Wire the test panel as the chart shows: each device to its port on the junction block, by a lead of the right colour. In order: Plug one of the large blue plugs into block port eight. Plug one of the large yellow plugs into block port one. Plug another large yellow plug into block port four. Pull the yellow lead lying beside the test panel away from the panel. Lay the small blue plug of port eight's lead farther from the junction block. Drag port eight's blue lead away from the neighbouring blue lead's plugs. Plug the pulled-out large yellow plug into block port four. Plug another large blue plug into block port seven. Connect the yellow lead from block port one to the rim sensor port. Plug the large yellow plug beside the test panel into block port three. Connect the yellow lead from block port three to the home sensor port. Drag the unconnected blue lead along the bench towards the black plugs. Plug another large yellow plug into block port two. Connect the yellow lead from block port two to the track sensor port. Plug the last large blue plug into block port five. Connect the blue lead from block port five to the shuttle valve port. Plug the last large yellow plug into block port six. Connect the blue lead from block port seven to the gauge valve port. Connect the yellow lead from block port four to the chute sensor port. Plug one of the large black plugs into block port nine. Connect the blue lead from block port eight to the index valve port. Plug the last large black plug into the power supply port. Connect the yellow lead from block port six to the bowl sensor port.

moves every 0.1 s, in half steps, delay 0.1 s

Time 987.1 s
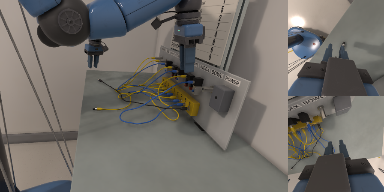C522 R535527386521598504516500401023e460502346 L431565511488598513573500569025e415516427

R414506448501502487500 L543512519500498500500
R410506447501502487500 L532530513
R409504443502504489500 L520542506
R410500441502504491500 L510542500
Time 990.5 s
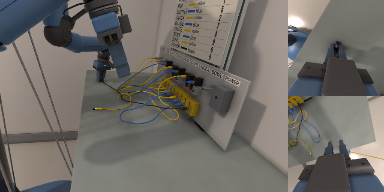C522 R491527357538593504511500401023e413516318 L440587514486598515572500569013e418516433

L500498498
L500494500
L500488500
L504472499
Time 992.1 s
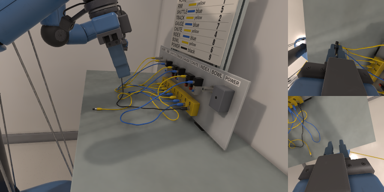C522 R491527357538593504511500401023e413516318 L469552494497598517598500520012e417516430

L543486420500538500500
L536492416500538498500
L530498409498538499500
L530500407498538500500
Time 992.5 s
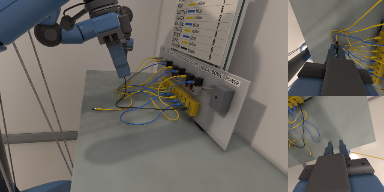C522 R491527357538593504511500401023e413516318 L478549474502598518599500488012e411516426

L530500409498538500500
L530500409498538499500
L528500409498538499500
L530500407500538500500
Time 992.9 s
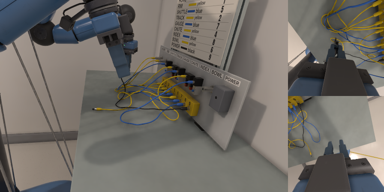C522 R491527357538593504511500401023e413516318 L485549454507598516592500460012e407515427

L532498406500538500500
L537498405498538500500
L541498404498538500500
L545498401498538500500
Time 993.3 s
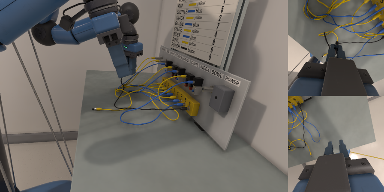C522 R491527357538593504511500401023e413516318 L492548436510598515579501439012e409516429

L549496400498536499500
L551496400498536499500
L551496400498536500500
L550494404498534500500
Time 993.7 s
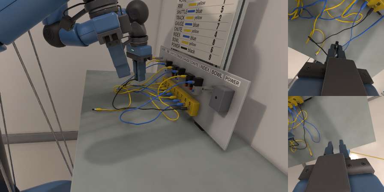C522 R491527357538593504511500401023e413516318 L503548414514598511559500419012e419516428

L552494414498530500500
L551492429498522499500
L548492442500518498500
L546492450500514498500
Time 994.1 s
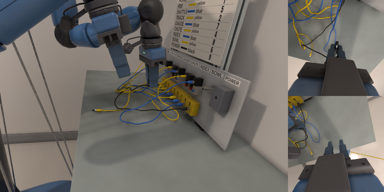C522 R491527357538593504511500401023e413516318 L514546397516598507542500409012e433514422

L544490453500512498500
L543490455500512498500
L541492458500512500500
L538492460500510500500
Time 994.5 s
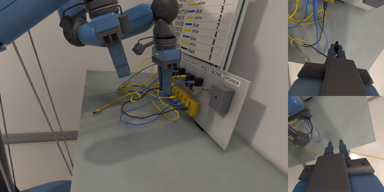C522 R491527357538593504511500401023e413516318 L525544386517598506531500405012e445510415

L533492466500508498500
L523494476500506498500
L517496484500504498500
L510496489
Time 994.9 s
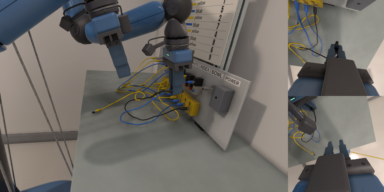C522 R492527357538593504511500401023e413516318 L530543380518598505527500404012e450508412

L505498495500502500500
hold
hold
hold
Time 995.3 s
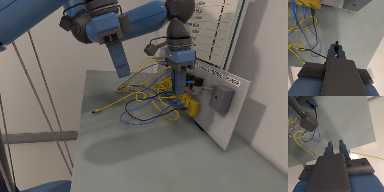C522 R491527357538593504511500401023e413516318 L531543379519598505526500403012e452507411

hold
L500498498
hold
L506498499
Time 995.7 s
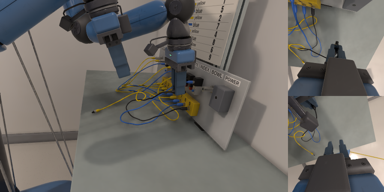C522 R491527357538593504511500401023e413516318 L531543379519598505526500403012e452507411

L516498498
L542496494
L564494491500500498500
L574494493
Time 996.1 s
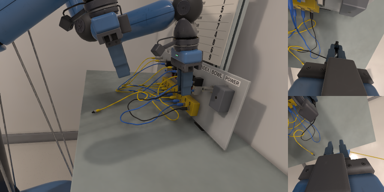C522 R491527357538592504511500401023e413516318 L538542378519598505526500403012e455505410

L571498496499500496500
L556502501
L536504504
R499498502 L519502504
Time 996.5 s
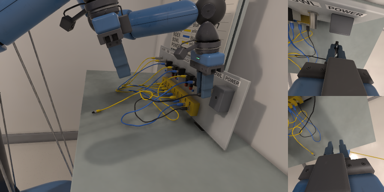C522 R492527357538593504511500401023e413516318 L552543378520598505526500403012e466497407

L509500502
hold
L500500500
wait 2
L502500501
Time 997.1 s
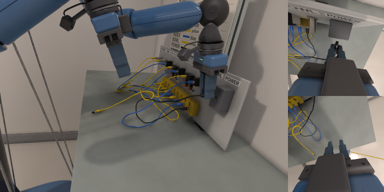C522 R492527357538593504511500401023e413516318 L554543379520598505526499403012e468496407

L504502501
L509504502
L511506504
L513506503
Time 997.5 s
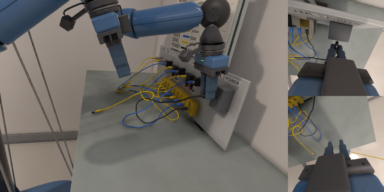C522 R491527357538593504511500401023e413516318 L555544379520598505526500403012e470495407

L513504503
L511502504
L509498502
hold
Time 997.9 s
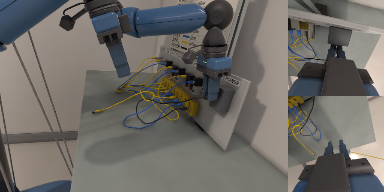C522 R491527357538592504511500401023e413516318 L557545380520598505526500403012e471494407

L506498501
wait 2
L511498502
L515498503
L519498504
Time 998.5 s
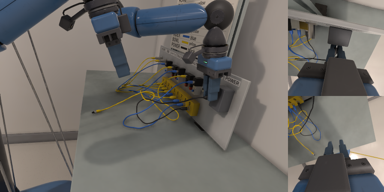C522 R491527357538592504511500401023e413516318 L557545380519598505526500403012e472493407

L524498505
L519500504
L508498500
L502498500
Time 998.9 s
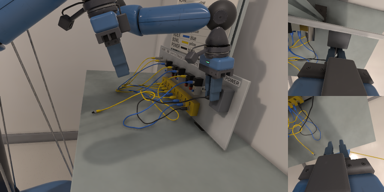C522 R491527357538592504511500401023e413516318 L559545380519598505526500403012e474492406

L498498499
L496498499
hold
hold
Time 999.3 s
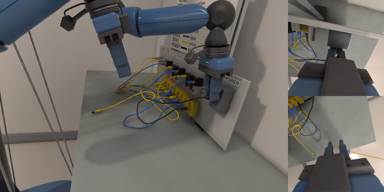C522 R492527357538593504511500401023e413516318 L559545380520598505526500403012e472493407

L498498499500500500513
hold
hold
hold
L498500499
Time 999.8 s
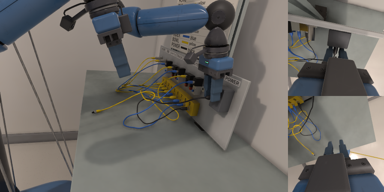C522 R492527357538593504511500401023e413516318 L558545380520598505526499403025e472493407

L498496499
L496490499
L487476499500502500500
L477464499502506501500
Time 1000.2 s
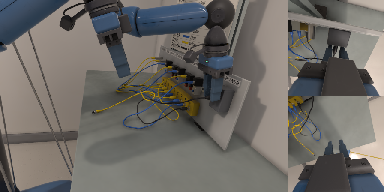C522 R492527357538593504511500401023e413516318 L558544380520598505526499403025e472493406

L462466503502514501500
L450478507502524501500
L443492511502532501500
L440500514500536502500
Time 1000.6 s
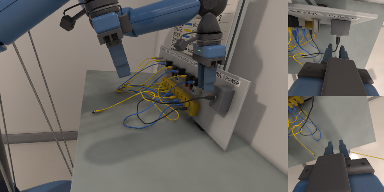C522 R491527357538593504511500401023e413516318 L549537380521598504512501401025e463500409

L438504516502536501500
L438504516502536501500
L438504514502538501500
L440502514502538500500
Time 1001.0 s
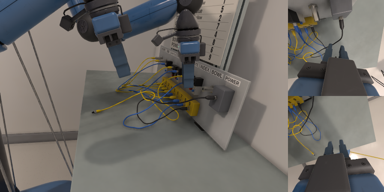C522 R492527357538593504511500401023e413516318 L537538383520598500488502401025e455506413

L440502514502538500500
L438504514502538501500
L438504514502536501500
L440504514502536500500
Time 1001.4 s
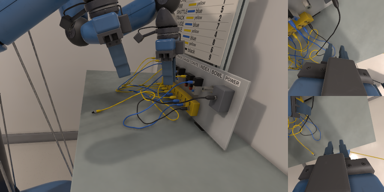C522 R491527357538593504511500401023e413516318 L523538386520598495459504409025e443511418

L440504514502538500500
L440504514504538499500
L440506514504536499500
L440506514502536500500
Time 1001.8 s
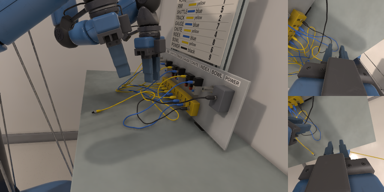C522 R492527357538593504511500401023e413516318 L508539389519598491433506426025e428515424

L442504516502538500500
L442504516502538501500
L444506515502538501500
L446506515502536500500
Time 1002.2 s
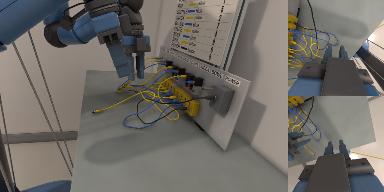C522 R491527357538593504511500401023e413516318 L496540392516598488416507446025e420516427

L446508515502536500500
L448508516502538501500
L455512519503538503500
L463518519505536503500
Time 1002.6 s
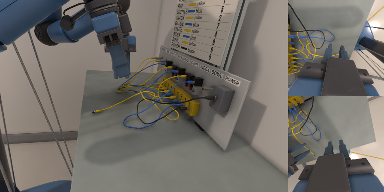C522 R491527357538593504511500401023e413516318 L484542395512598486404508472025e409516432

L468524520505536503500
L472526521507536504500
L472528523507536504500
L473530525507538503500
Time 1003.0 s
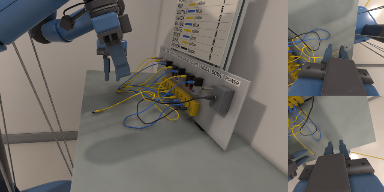C522 R491527357538593504511500401023e413516318 L477547400506599487400506500025e403515434

L475532524506538501500
L477536524508536500500
L477536524508534500500
L479534525508534500500
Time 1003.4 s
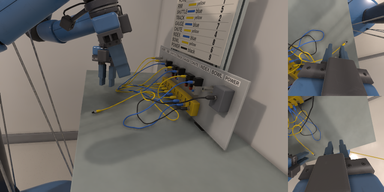C522 R491527357538593504511500401023e413516318 L471554405501600491404504528025e397514436

L479534523506532501500
L480534521506532499500
L481534523506530499500
L483536523506528499500
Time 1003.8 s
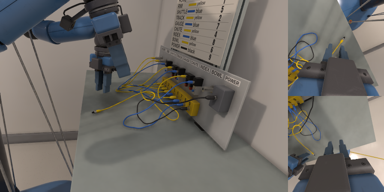C522 R492527357538593504511500401023e413516318 L467562410500600496414502552025e391512437

L484538518506526499500
L487538515505522497500
L490534511503514497500
L493528506502508500500
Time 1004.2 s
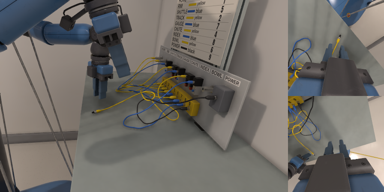C522 R491527357538593504511500401023e413516318 L463571415501600501427500569025e386510439

L499518502
L500512502500502500500
hold
L500502500
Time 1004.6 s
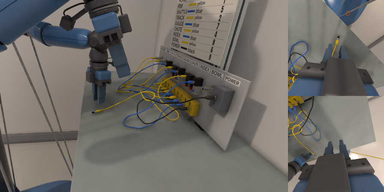C522 R491527357538593504511500401023e413516318 L462575415501600501429500571025e386510439

hold
hold
hold
L500504500499502502500
L498510500493504506500
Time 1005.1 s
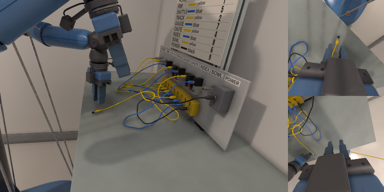C522 R491527357538593504511500401023e413516318 L462575415501600501429500571025e386510439

L496520501487508513500
L497530503482512521500
L497540503485510516500
L500542500492506508500
